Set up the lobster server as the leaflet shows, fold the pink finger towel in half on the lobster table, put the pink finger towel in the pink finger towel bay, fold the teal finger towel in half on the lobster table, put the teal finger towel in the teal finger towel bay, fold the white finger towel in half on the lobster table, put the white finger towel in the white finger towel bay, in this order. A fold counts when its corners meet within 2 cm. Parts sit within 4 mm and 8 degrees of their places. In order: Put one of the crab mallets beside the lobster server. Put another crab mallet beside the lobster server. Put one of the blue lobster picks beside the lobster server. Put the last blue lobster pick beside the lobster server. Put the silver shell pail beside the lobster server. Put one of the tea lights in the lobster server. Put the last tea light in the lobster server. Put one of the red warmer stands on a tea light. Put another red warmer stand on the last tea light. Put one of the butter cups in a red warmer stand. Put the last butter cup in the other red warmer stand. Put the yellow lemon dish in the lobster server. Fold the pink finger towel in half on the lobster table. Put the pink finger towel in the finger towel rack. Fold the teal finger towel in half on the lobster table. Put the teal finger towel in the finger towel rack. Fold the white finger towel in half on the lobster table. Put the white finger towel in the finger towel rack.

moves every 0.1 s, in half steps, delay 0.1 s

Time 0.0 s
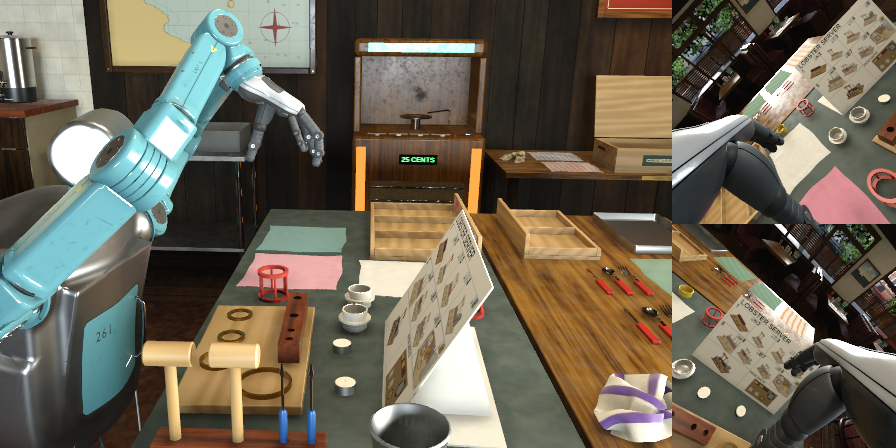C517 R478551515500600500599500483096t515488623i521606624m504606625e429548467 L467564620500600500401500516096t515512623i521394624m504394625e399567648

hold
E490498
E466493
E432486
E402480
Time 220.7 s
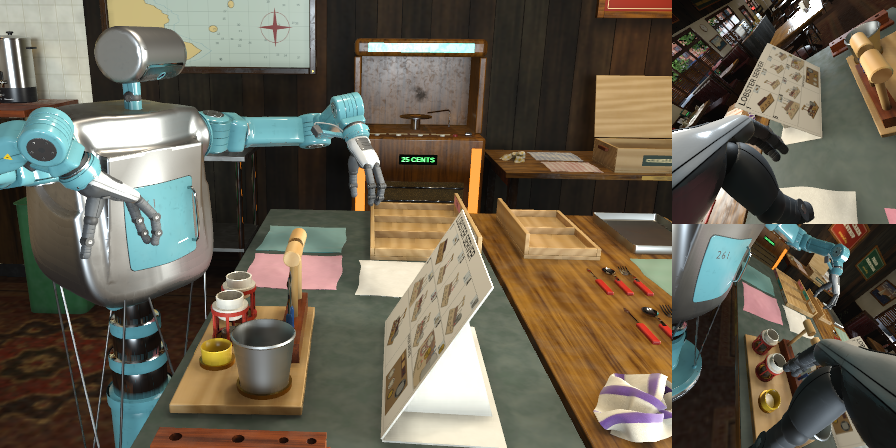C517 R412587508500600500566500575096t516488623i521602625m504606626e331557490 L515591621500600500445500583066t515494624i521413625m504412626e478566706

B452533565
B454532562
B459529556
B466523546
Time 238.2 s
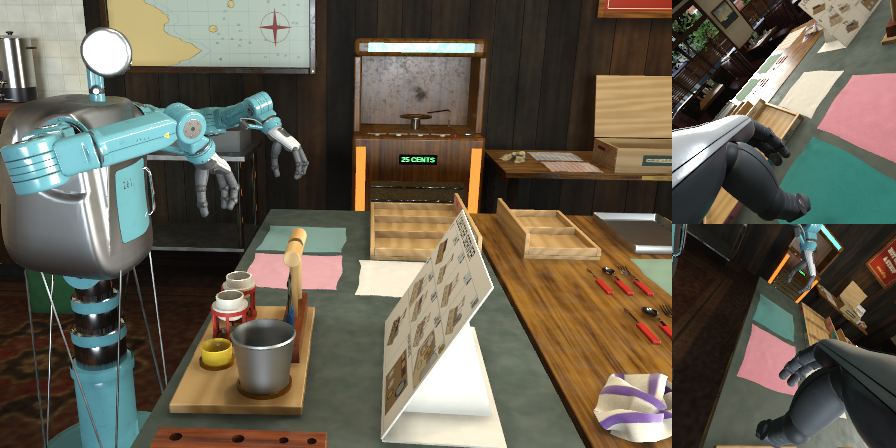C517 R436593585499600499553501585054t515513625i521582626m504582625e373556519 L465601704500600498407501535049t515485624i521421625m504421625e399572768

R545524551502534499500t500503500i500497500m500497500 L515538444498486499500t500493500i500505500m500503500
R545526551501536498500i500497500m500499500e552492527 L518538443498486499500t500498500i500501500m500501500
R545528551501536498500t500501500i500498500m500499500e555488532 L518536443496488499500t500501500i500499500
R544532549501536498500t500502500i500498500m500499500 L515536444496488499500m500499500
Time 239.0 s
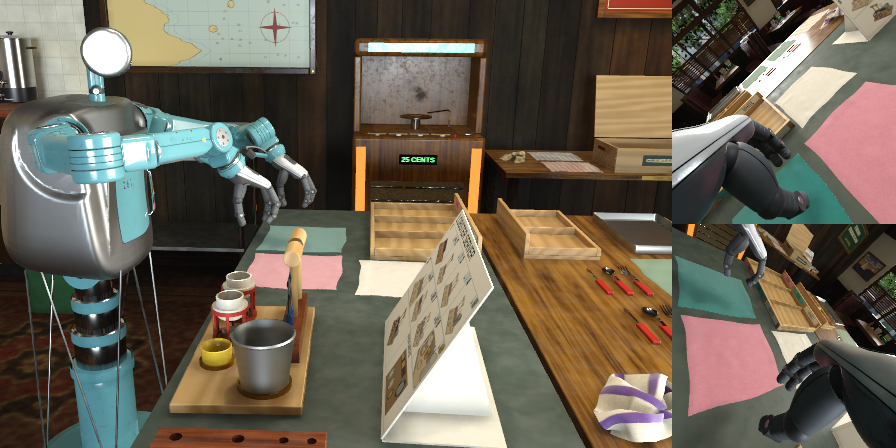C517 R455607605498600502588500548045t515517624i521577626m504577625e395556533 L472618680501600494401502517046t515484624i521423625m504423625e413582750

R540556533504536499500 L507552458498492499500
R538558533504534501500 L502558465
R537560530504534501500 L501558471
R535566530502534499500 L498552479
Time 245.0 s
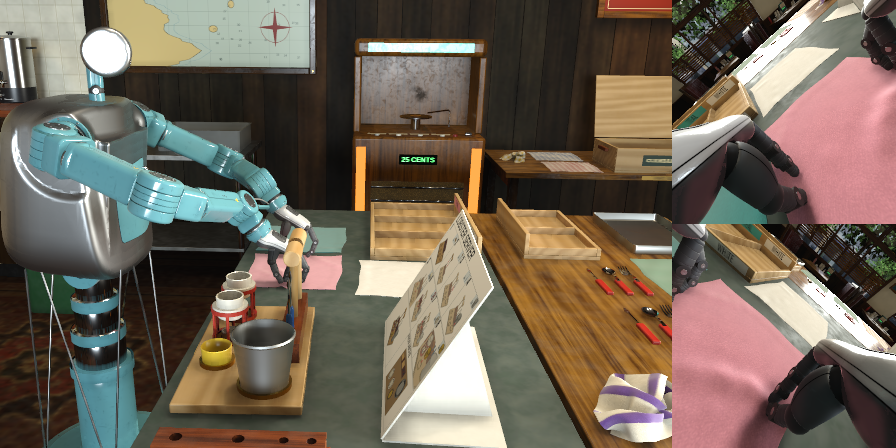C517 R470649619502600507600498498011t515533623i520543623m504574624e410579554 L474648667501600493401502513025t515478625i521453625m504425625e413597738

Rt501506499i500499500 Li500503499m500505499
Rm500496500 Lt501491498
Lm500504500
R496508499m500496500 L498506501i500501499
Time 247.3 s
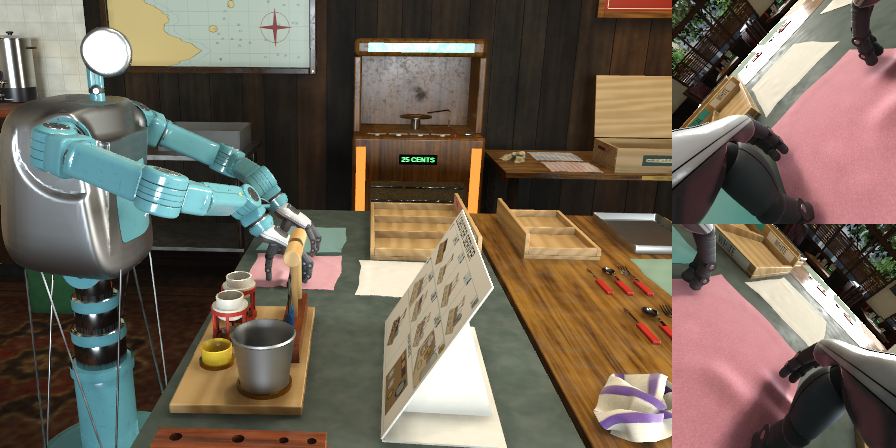C517 R470646619499600499600501497076t515501624i521592626m504593625e412577557 L474647668500600501401500513075t515498624i521408625m504408625e415595736

hold
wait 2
R500502500 L500502500
R500508500501500498500 L500506500
R500514500 L500510500
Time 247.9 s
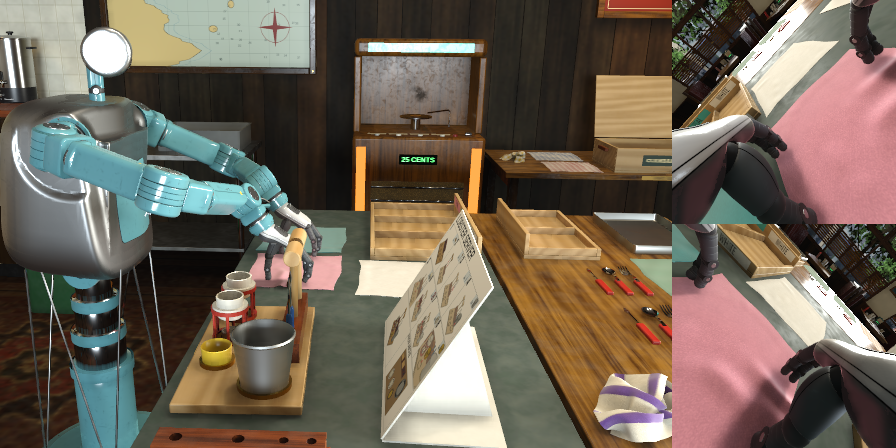C517 R470646619499600498600501498078t515500624i521594626m504593625e412577557 L474647668500600501401500513079t515500624i521406625m504407625e415595736

R500514500 L500510500
R500510500 L500510500501500498500
R500508500 L500510500
R500510500 L500510500
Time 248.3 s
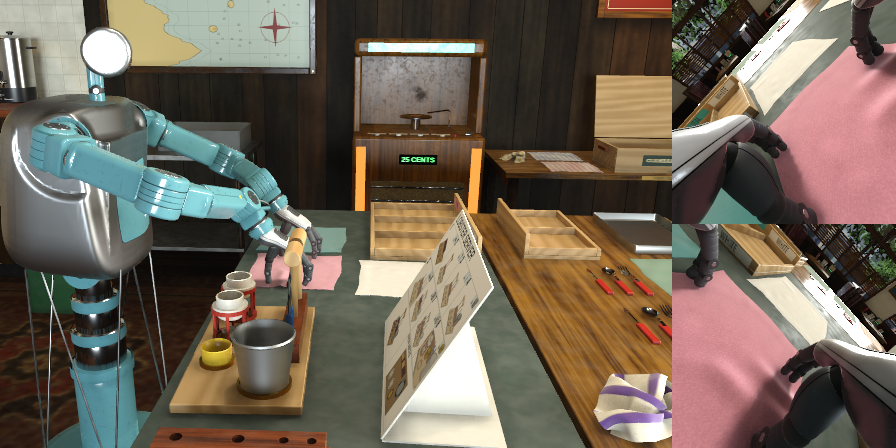C517 R470649619500600499600500497078t515500624i521594626m504593625e412579558 L474649668501600501401501513079t515500624i521406625m504407625e414596736

R500512500 L500512500
Rm501501501
Lt501499501m500499501
hold
Lm500498501
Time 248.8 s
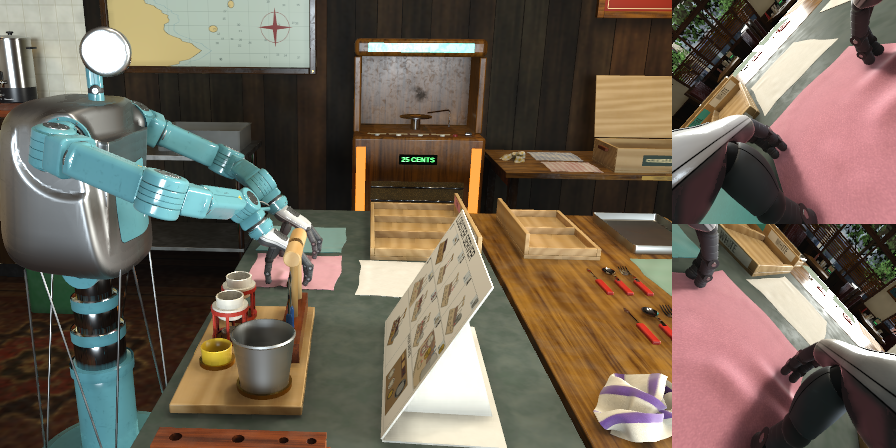C517 R470649619501600499600499497078t515500624i521593626m504593625e412579558 L475649668502600501401501513079t515500625i521406625m504408625e414596735

R500510500m501502501 Lt501498500
hold
Rt500501501
hold
Lm500497501
Rt501500500 Lt502498501
Rt500504500i500497500m500499500
Rt500510501i499493501m500496500 Lt502497500i500501500m500499500
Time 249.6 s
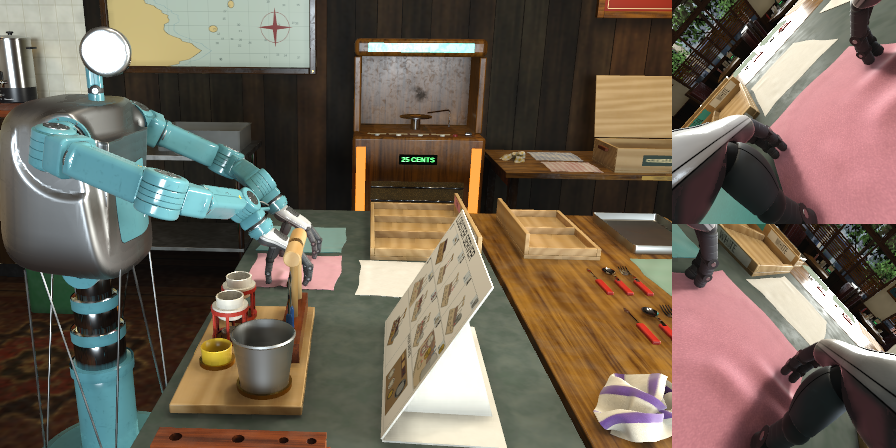C517 R470649619500600498600499497077t515500625i521593626m504592625e412579558 L474648668502600501401502513078t515500625i521406625m504407626e414596736

Rt501523500i499485501m500492500 L499512502t501493500i500507500m500506500
Rt502537497i499478499m501487499 Lt501489500i500512500m500512500
Rt503539495i500478498m501487499 L500510500t500487500i500512500
R501512498t503536492i500479496m500487498 Lt501500500i500512500m500499500
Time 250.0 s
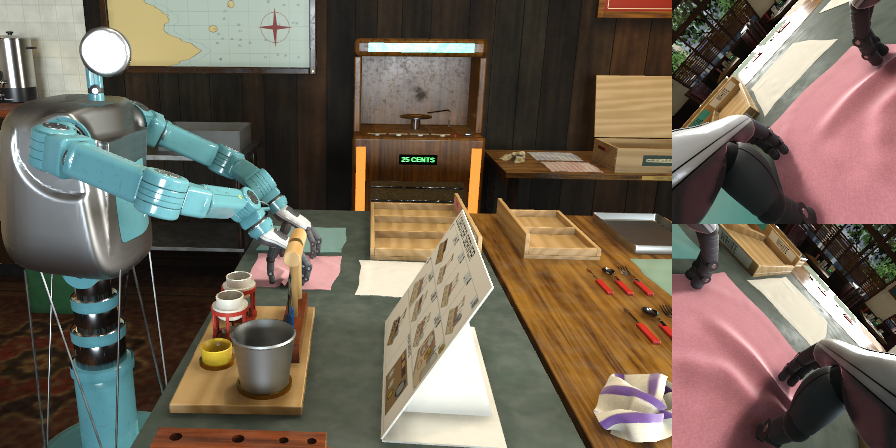C517 R469648619499600499600500498041t515520625i520573625m504581624e412579558 L474648668502600501401502513066t515496624i521417625m504413626e414596736

R503510497t504534488i500478494m500481497 Lt501489500i500505500m500503499
Rt502517493i500484495m500483498 L499512502t502473498i500513498m500509499
Rt500500501i500493498 Lt503458493i499521495m500513498
R499508497t499493503i500497500m500496501 Lt504458491i499522495m500514498
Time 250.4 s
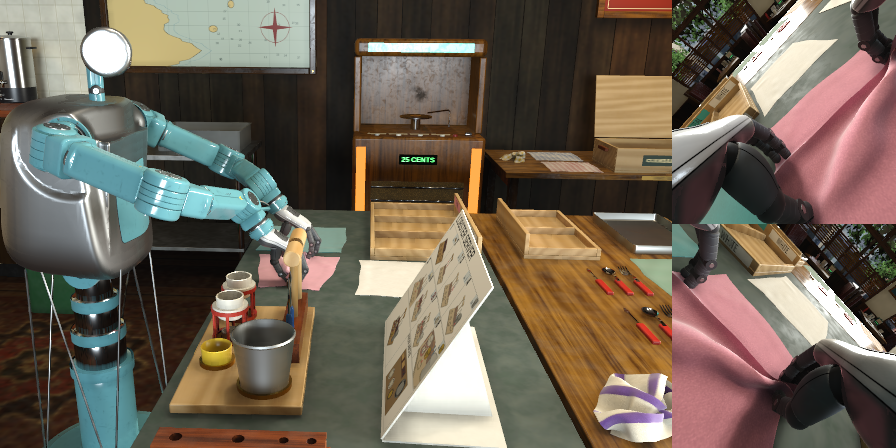C517 R470649619500600499600500498001t518546618i521561623m504562622e412579558 L474648668501600501401501513042t514483624i521432624m504421624e414596736

Rt498491504i500499501m500499502 Lt504463489i499518495m501514497
Rt499491504i500501502 Lt502484494i500512497m500513498
Rt499493503 Lt500498501i500506500m500509500
Lt499504503i500503501m500503502
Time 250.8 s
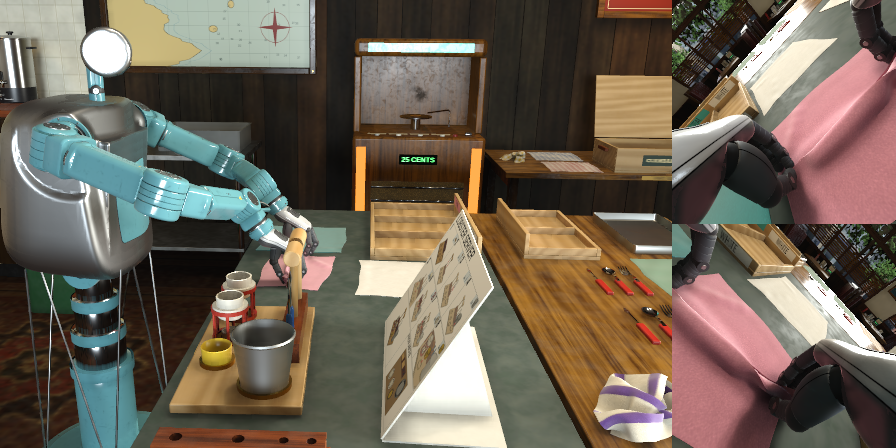C517 R470649619500600499600500498006t516538622i521559624m504560624e412579558 L475649668502600501401502513002t517457619i521443622m504436622e414596736

Rt499495502m500500501 Lt499506503i500502501m500500502
Rt499494502 Lt499508503i500501501
Lt499507503i500500502
Ri500502501 Lt499505502i500499501m500500501
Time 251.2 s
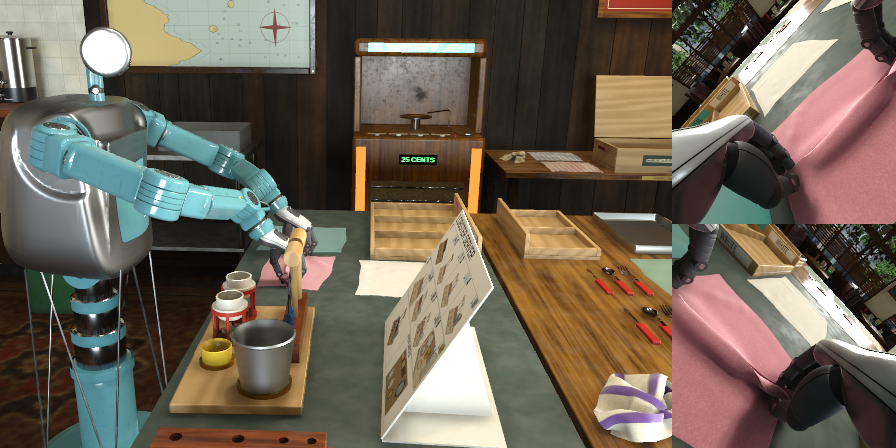C517 R470649619500600499600500498006t516538622i521559624m504560624e412579558 L475649668502600501401502513009t516464622i520444624m504436624e414596736

Rt499494502 L497510501t499510502i501487502m500495501
Lt500514501i501478501m500490501
Lt500516501i501475501m500489501
Lt500517501i501479500m500490501
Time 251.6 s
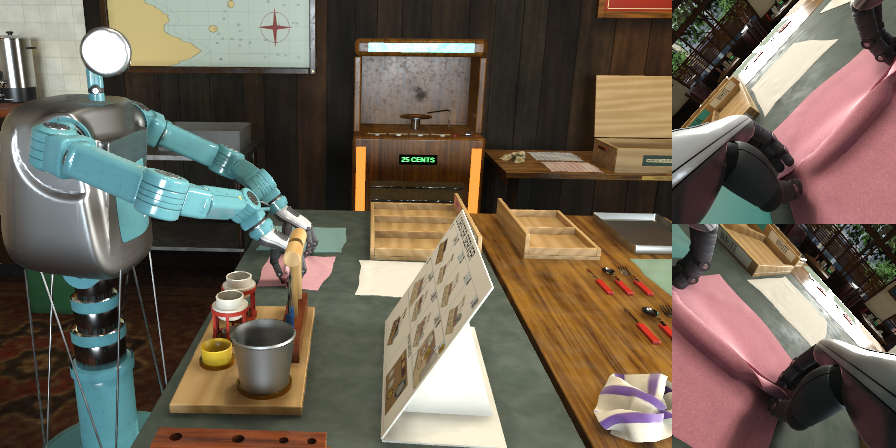C517 R470649619500600499600500498006t516538623i521559624m504560624e412579558 L475649668502600501401502513029t515472623i521428625m504429625e414596736

Lt500515501i500486500m500493501
Lt500514501m500494501
Lt500513501i500505500
Li500510501
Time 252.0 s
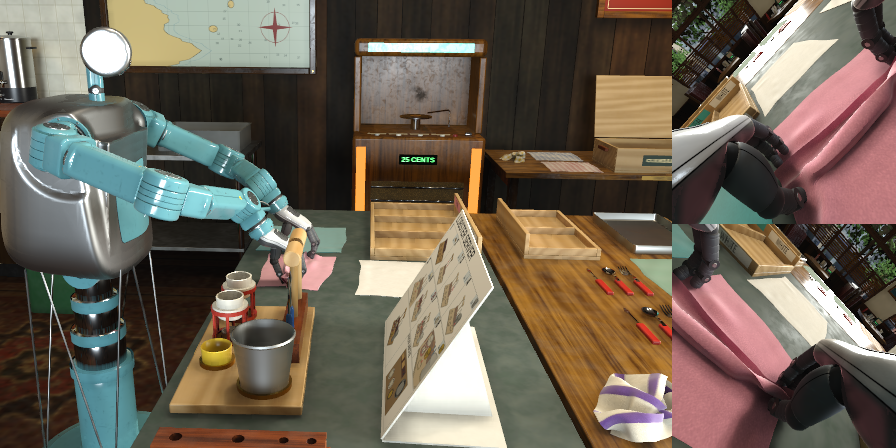C517 R470649619500600499600500498006t516538623i521559624m504560624e412579558 L475649668502600501401502513045t515480623i521416625m504425625e414596735

Li500510501
Lt500510501
hold
Lt500506501i500506499m500499500
Ri500503501 Lt500508501i500502499m500497500
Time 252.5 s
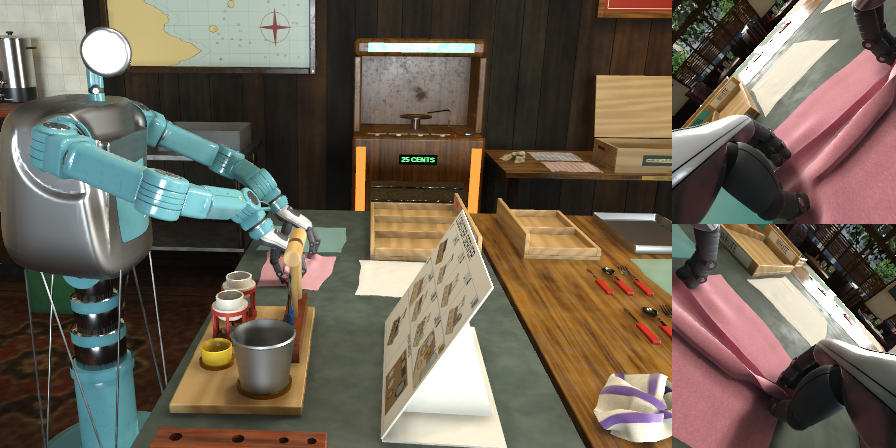C517 R470649619500600499600500498006t516538623i521559624m504560624e412579558 L475648668502600501401502513047t515485624i521423626m504422626e414596735

Rt499489503i500507502m500505502 Lt500515500i499494499m500491499
Rt499475504i501522504m499521503 Lt500523499i500485500m500484499
Rt499463503i500537502m500531503 Lt500530497i500482501m500484500
Rt500461501i500537500m500533501 Lt501534494i500482500m500486500
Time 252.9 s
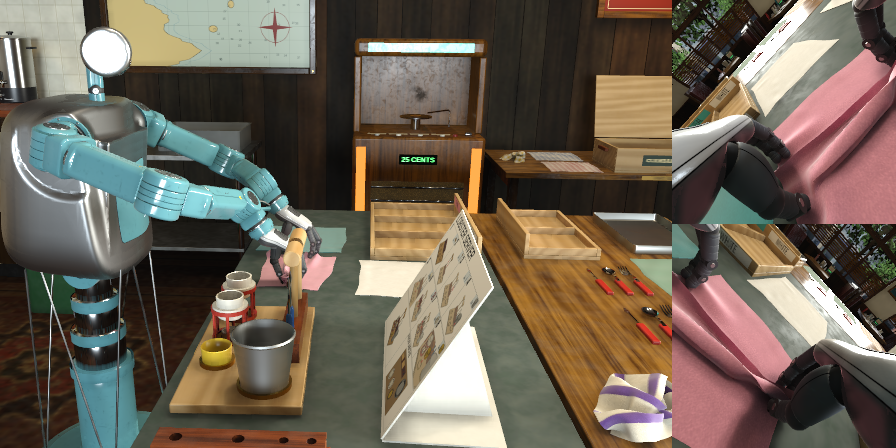C517 R470648619501600499600499498023t516530625i521567626m504570626e412579558 L475648668502600501401501513066t515493625i521415625m504410625e415596735

Rt500461497i500533496m500526498 Lt501525494i500487500m500489501
Rt500464494i500514497m500523496 Lt500506499i500489499m500490500
R494516500t500468492i500503499m500512497 Lt500490504i500492499
Rt500478492i500497501m500506499 Lt499487504m499494499
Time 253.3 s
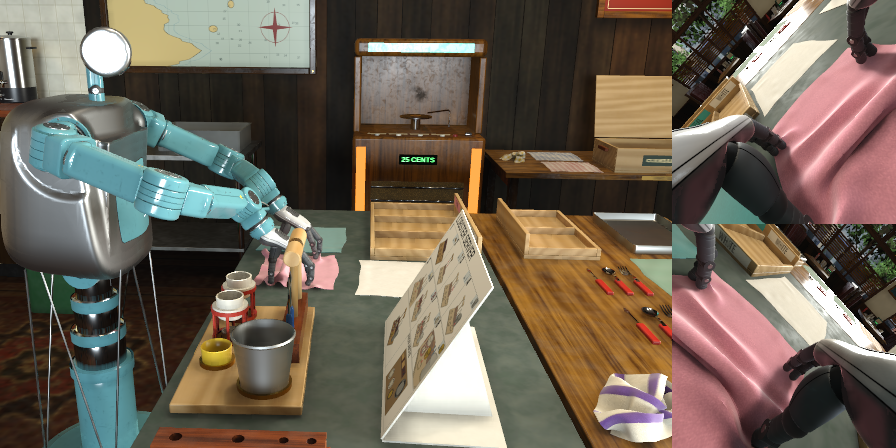C517 R470649619500600499600500497095t515491624i521604624m504600624e412579558 L474649668502600501401502513096t515519620i521400626m504400625e414596736

Rt500493497 Lt500482505i500509501m500507500
R502508499t500509504i500497501 Lt500474505i500518502m500512500
Rt500515506m501503501 Lt500472504i500519501m500513500
Rt500518506i500491502m500495502 Lt500481503i500512500m500507500
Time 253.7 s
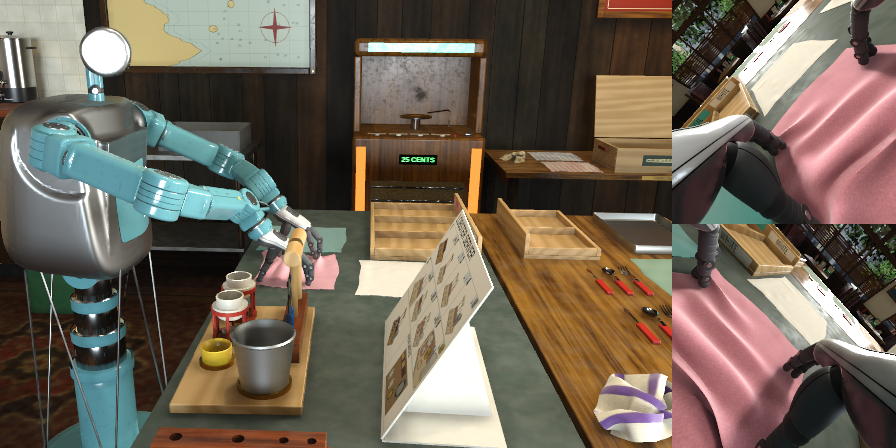C517 R470649619501600498600499497096t515483621i521602625m504601624e412579558 L474648668502600501401502513081t515503625i521407628m504407625e414596736

Rt500526505i500483502m500489501 Lt500490501i500505499
Rt501533504i500478502m500485500 L503510503t501496500i500500499
Rt501526503i500484501 Lt501499499i500498499m500499500
R501510498t501515502i500491500 L501508502t500499499
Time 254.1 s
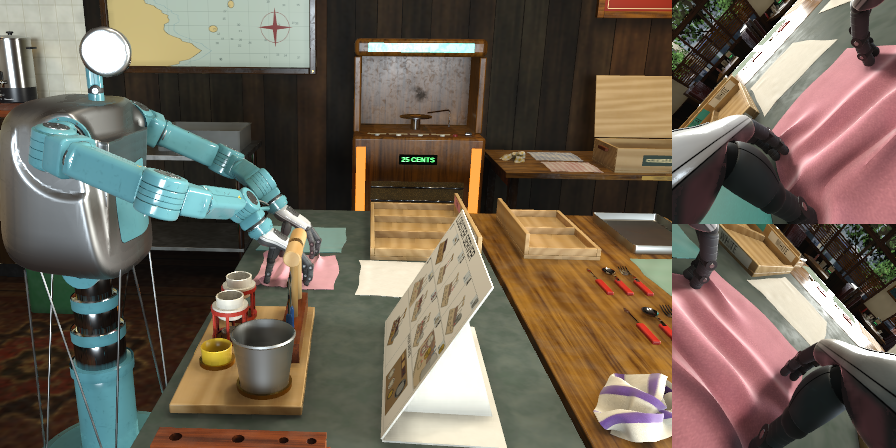C517 R470648619500600499600500497072t514502626i521589627m504590625e412579558 L474648668501600501401501513072t515499626i521413626m504411625e414596735

R501510498t501506500i500497499m500499500 Lt500500499
Rt501501500i500501499m500501501 Lm500501501
R502508499t501499499i500502499
Rt501498499m500501500 Lm500502500
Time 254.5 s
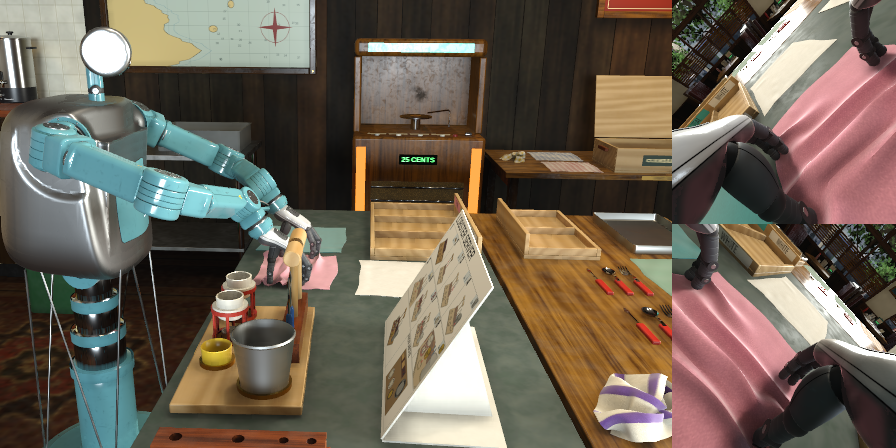C517 R470648619499600499600500498067t514504626i521586626m504588625e412579558 L474648668501600501401501513073t515500625i521413626m504411625e414596736

R501506498t501497499i500502500
Rm500501500 Lt500499500
Rt501497499
hold
Ri500502499
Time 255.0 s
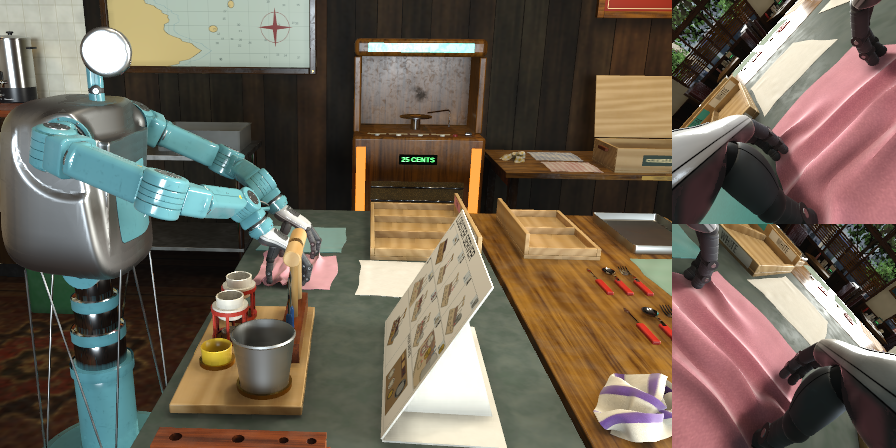C517 R470648619500600499600500498069t515503625i521587626m504588625e412579558 L474649668502600501401501513074t515501624i521412626m504412625e414596736

R500502500i500501499 L499504502
R500492500m500499500 L499494502
R500480500 L499482502
R500472500 L500474500
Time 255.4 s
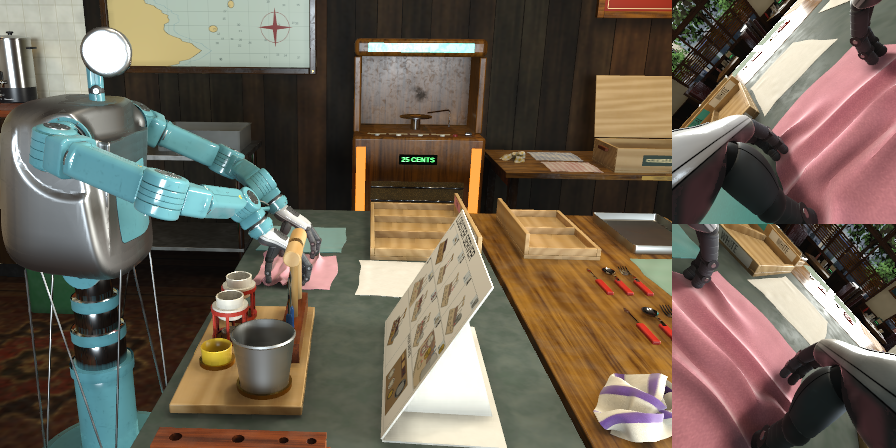C517 R470647619500600499600500498071t515501625i521588625m504587625e412578557 L474648668501600502401501513073t515500625i521411626m504413625e415595736

R500472500t500497500i500508500m500509500 L500474500t500504500i500491500m500490500
Rt500493499i500511500m500513500 L500484500t500507500i500488500m500487500
R502496501t500493500i500510500
R500500500
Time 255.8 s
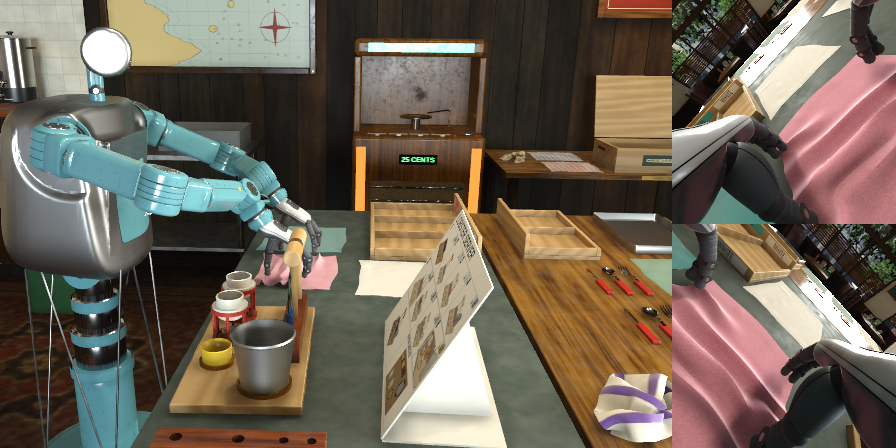C517 R470643619500600499600500497085t515496624i521597625m504597625e412576557 L474643668501600501401501513089t515505625i521401626m504402625e415594736

Ri500502500m500502500
Ri500499500m500499500 Lm500501500
R494500500t500506500i500493500m500493500 L494500500t500494500i500505500m500507500
R485500502t500511500i500487500m500488500 L483500501499500502500t500489500i500511500m500512500
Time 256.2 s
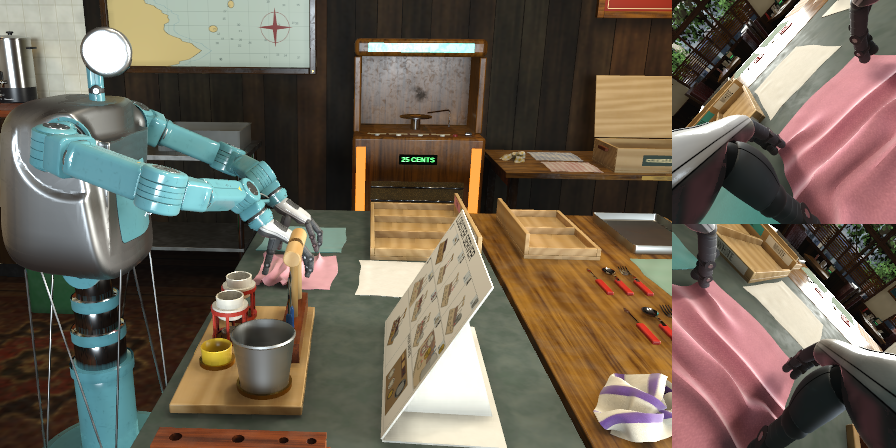C517 R469643619500600499600500498088t515494625i521597625m504598625e412576556 L474643668501600501401501513089t515505625i521401626m504402625e415594737

R472500504499500502500t500510499i500488500m500488500 L470500501501500504500t500489499i500510499m500512500
R459500504501500504500t500509499i500488500m500488500 L460498500t500490499i500509499m500512500
R453500504t500511500i500488500m500488500e495496490 L454496500501500504500t500489500i500510500m500512500
R453498504499500504500t500512500i500488500m500488500 L451498502501500504500t500487500i500512500m500512500
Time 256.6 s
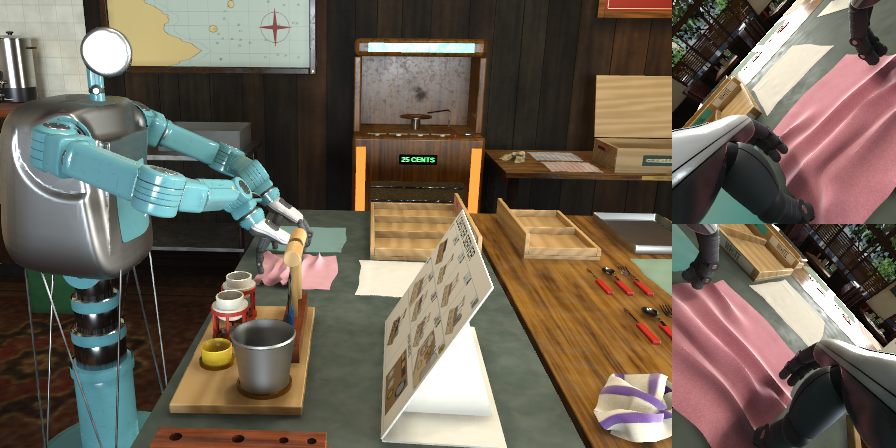C517 R461643620498600499600502498058t515508624i521581625m504582625e411576554 L466643668499600502401499513060t515491624i521415625m504418625e413595739

R452496506499500504500t500512500i500495500m500495500 L451498502501500504500t500488500i500512500m500506500
R452498506501500504500t500509500i500495500m500495500 L453498502501500504500t500492500i500505500m500505500
R453500504501500504500t500502500i500496500m500498500 L453496502501498504500t500498500i500505500m500503500e496498511
R453500504499500504500t501513498i500487498m500492499 L453498502503500505500t500502500i500501500m499500500
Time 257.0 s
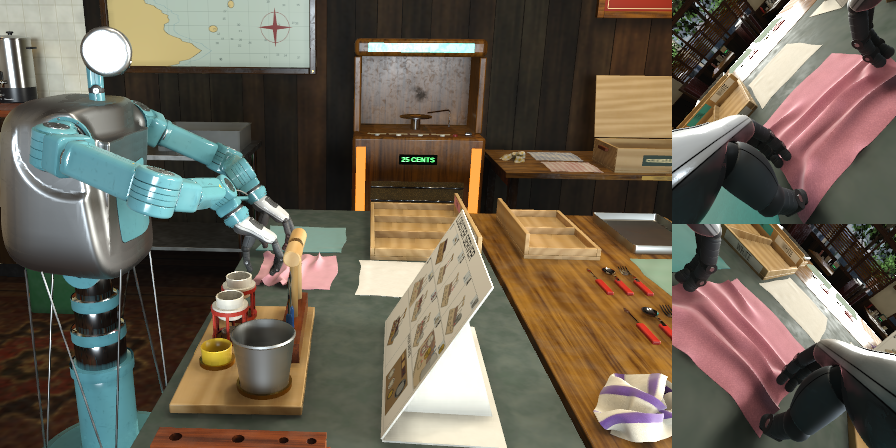C517 R451642621496600499600504498039t515519624i521573625m504574625e410577552 L455642669496600502401496512039t515480624i521425625m504426625e412596742

R455504505499502504500t500502500i500499500m500498500 L456502501501500504500t501492499i500507499m500503500
R461512505501500504500t501511498i500495499m500496499 L458512502501500504500t500498500i500501500m500501500
R472520504t499496501i500506501m500502501e499506502 L470520503501500504500t500492499i500506499m500504499
R487524502499500502500 L485524502t499502500i500498500m500499500
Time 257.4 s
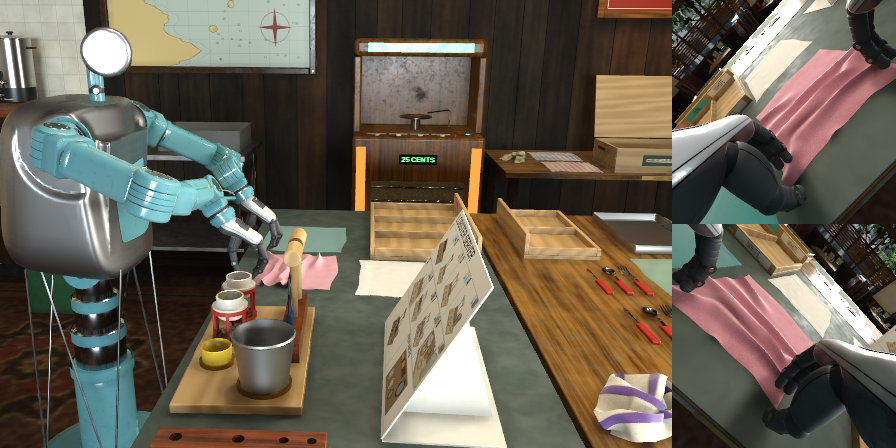C517 R443644622493600499600507497026t516527623i521567625m504570625e409578552 L447644669493600503401493512033t516476624i521430625m504428625e410597743

R498518501 L496518499m500499500
Rm500501500
Rt500499500
hold
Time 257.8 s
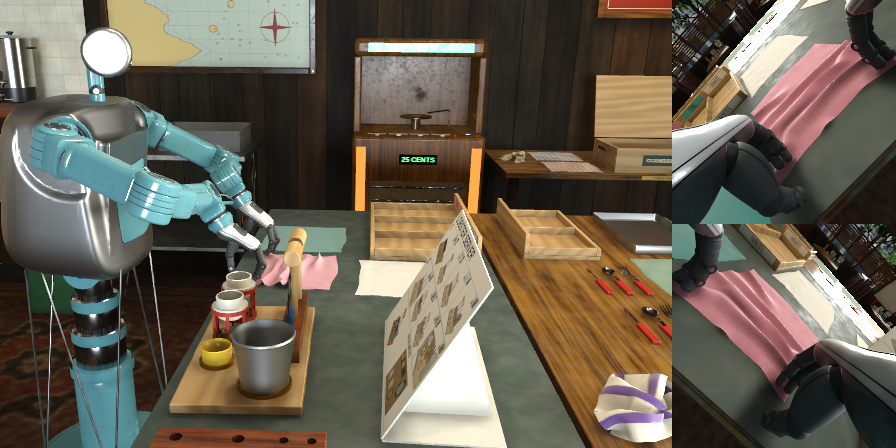C517 R442647622493600499600507497035t515522624i521572625m504572626e409579552 L446646669493600503401492512036t515478624i521428625m504427625e409599743

hold
L502502501
R500504500 L500506500
R500508500 L499508502
R500510500 L500506500
R500506500 L500506500
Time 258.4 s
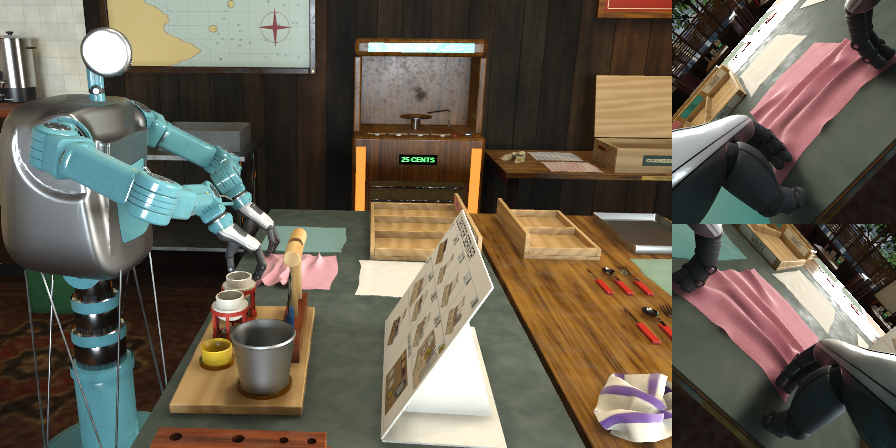C517 R442648622493600499600507497035t515521624i521572625m504572626e409580552 L446648670493600503401492512036t515478624i521428625m504427625e409599743

R500504500
L500504500
R498504499
L498504499
R496504501 L496504501i501500501
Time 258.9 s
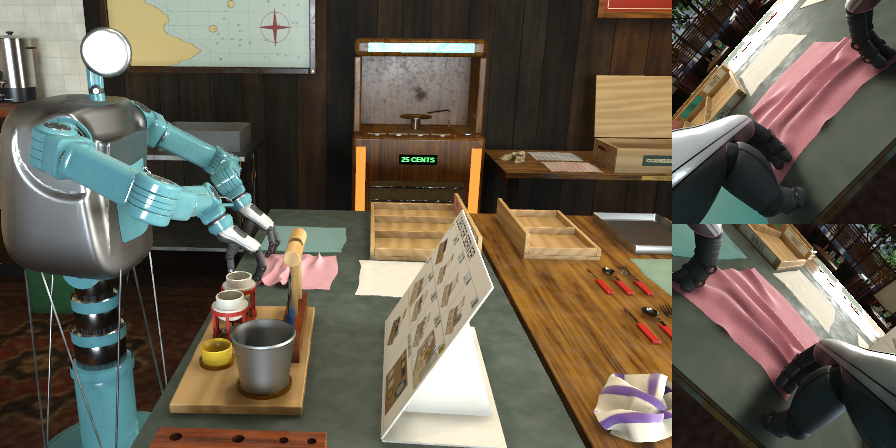C517 R442648622494600499600506497035t515521624i521572625m504572625e409580552 L446648669493600503401493512036t515478624i521428625m504428625e409599743

R492504500 L491504501
R487504500 L487504500
R484504499 L483506501
R482504499 L481506500
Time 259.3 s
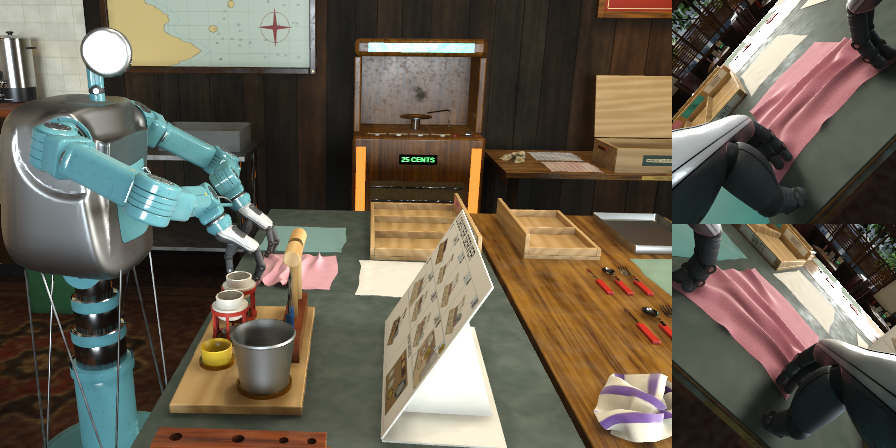C517 R441648622494600499600506497037t515521624i521575626m504572625e409581552 L445648670494600502401494512037t515478624i521425626m504427625e408600744

R482504499 L479504500i500504499
R482504499i500496499 L479504502i500506499
R481504500 L480504502
R481504500i500495499 L483504501i500505499
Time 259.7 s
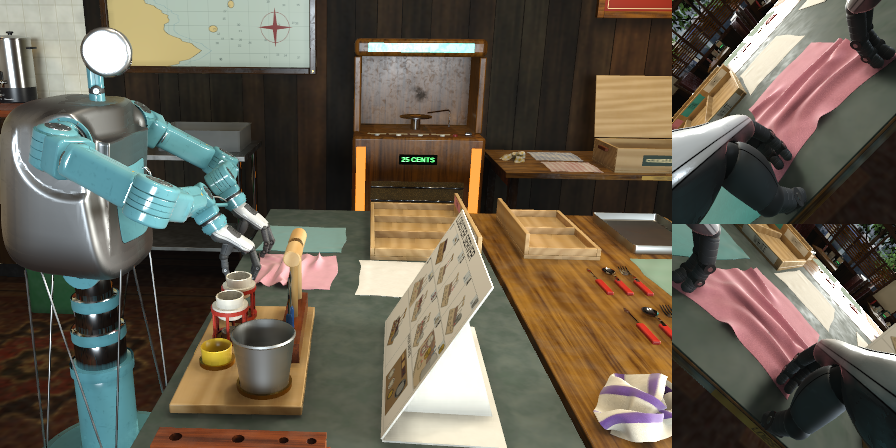C517 R438648622494600499600506497036t515521624i521574625m504572625e408581552 L442648670494600502401493512037t515478624i521426626m504427625e407600745

R482502499 L483504501
R482504499 L482502503
R484504499i500501501 L480502502i500503500
R482502499i500502501m500498500 L483502501
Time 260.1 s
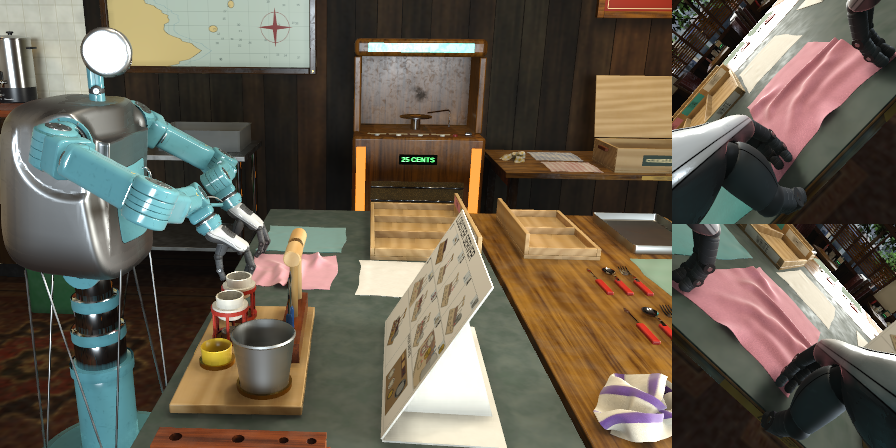C517 R435648622494600499600506497035t515521624i521570625m504574626e408582551 L438648670493600503401493512035t515478624i521429625m504427625e406601745

R482504499m500497499 L485502502i500501500
R484502499 L483504501i500501500
R484502499 L483504501
R485504500 L485504502
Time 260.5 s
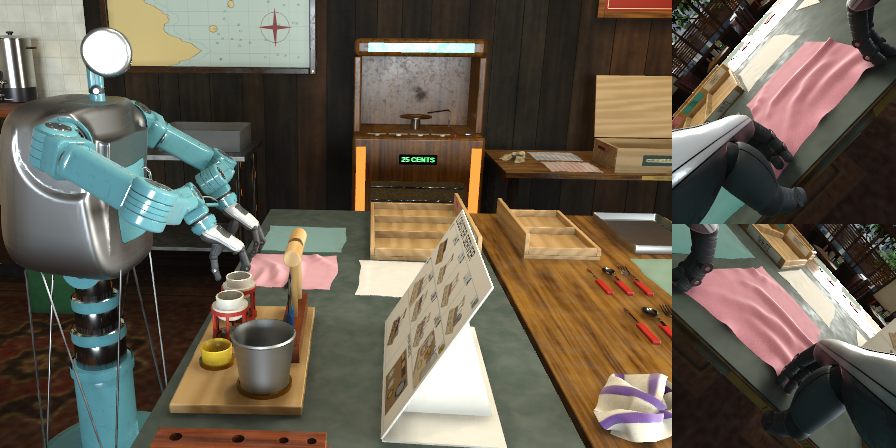C517 R431648622494600499600506497036t515521624i521573626m504572625e407583551 L435648670494600503401493512036t515479624i521427625m504427625e405602746

R490504499m500501501 L489504501
Ri500498499 L494504500
Ri500497499
Ri500496499
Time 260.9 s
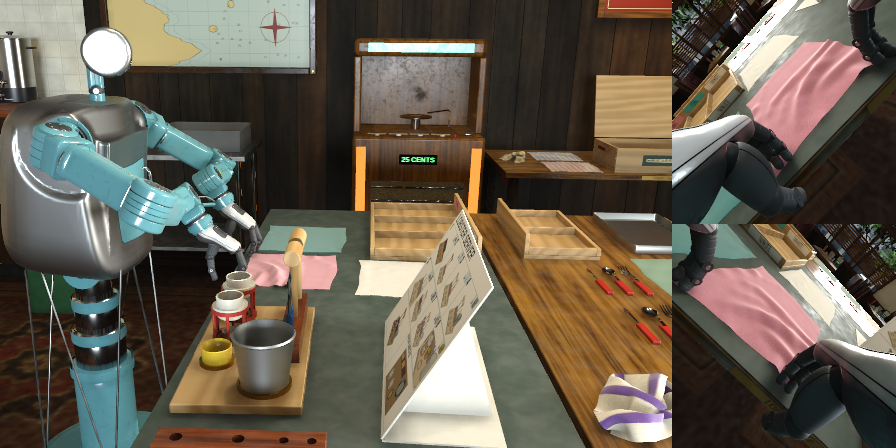C517 R430648622494600499600506497036t515521624i521574625m504573626e407583551 L434648670494600502401493512037t515479624i521427626m504427625e405602746

Li499504499
Ri500496500
R498498499i500498500 Li499504499
R500490500i500501501m500499500 Li500504500
R506482500i500502500
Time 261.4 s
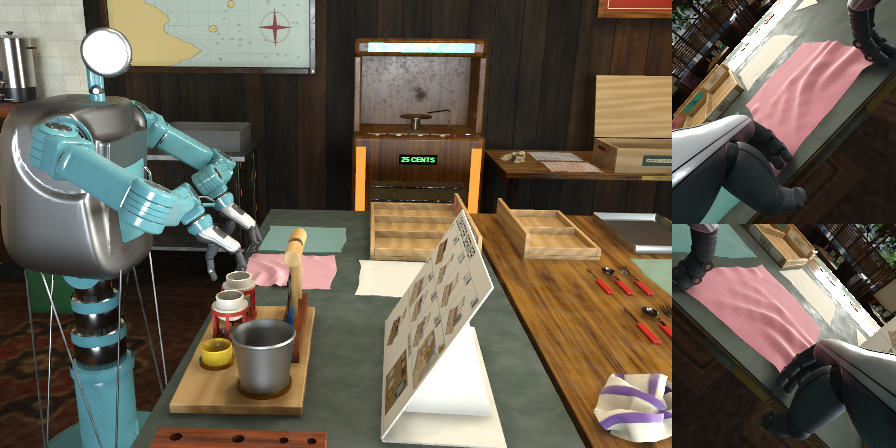C517 R429648622493600499600507497035t515521624i521570625m504573626e407583551 L434648670493600503401493512036t515479624i521428625m504427625e405602746

R513480500
R520486502 Li500503500
R529498503
R528508504
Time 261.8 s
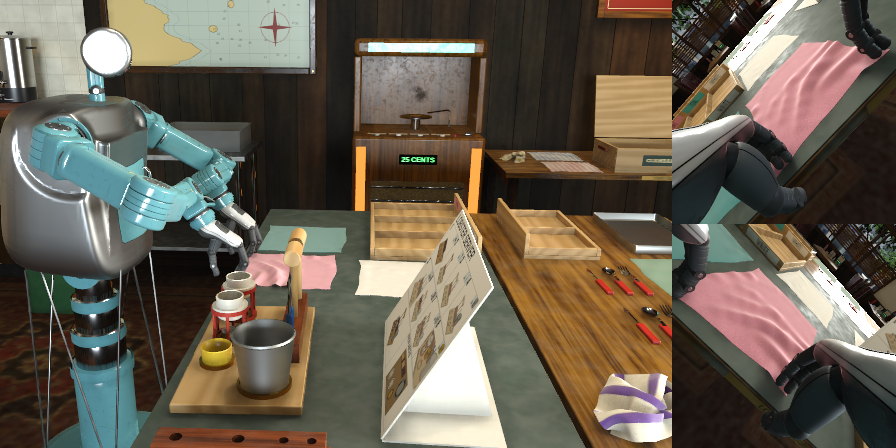C517 R433645622493600499600507497035t515521624i521572625m504572626e408581551 L434648670493600503401493512036t515479624i521428626m504427625e405602746

R522516503
R512514502
hold
R500502500
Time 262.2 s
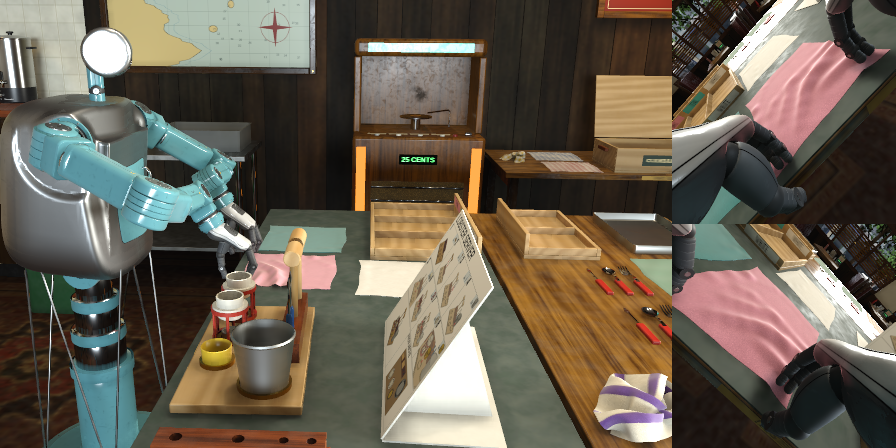C517 R437647622493600499600507497035t515521624i521572625m504572626e408582552 L434648670493600503401493512036t515479624i521428626m504427625e405602746

Li501502499
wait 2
R500502500
R500506500 Li500502500
R500508500
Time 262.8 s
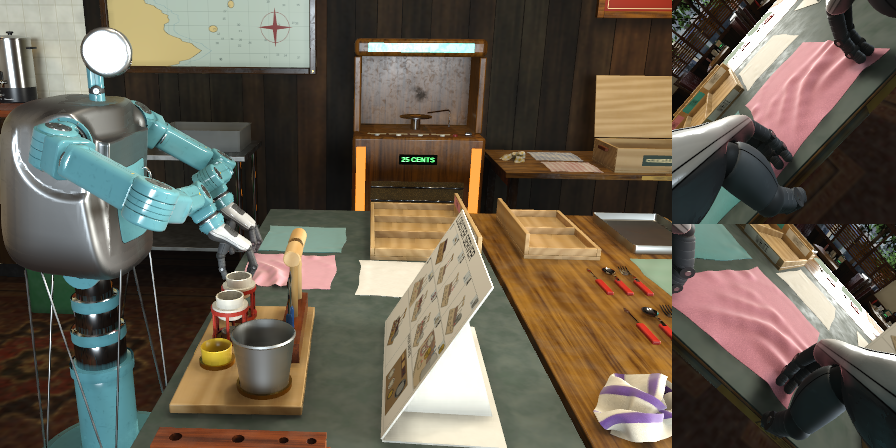C517 R437648622493600499600507497035t515521624i521572625m504572626e408582552 L434648670493600503401493512036t515479624i522428625m504427625e405602746

R500508500
R498508499m500501500 Li500502500
Ri500501501
hold
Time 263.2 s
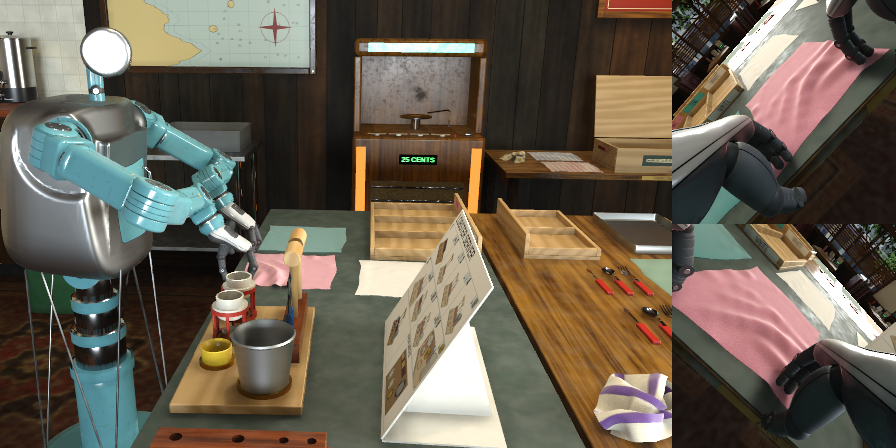C517 R437648622494600499600506497035t515521624i521571625m504572625e408583552 L433648670493600503401493512036t515479624i521428625m504427625e405602746

hold
R496508499
R492508500 Li499502500
R490508499i500502501
R486508498
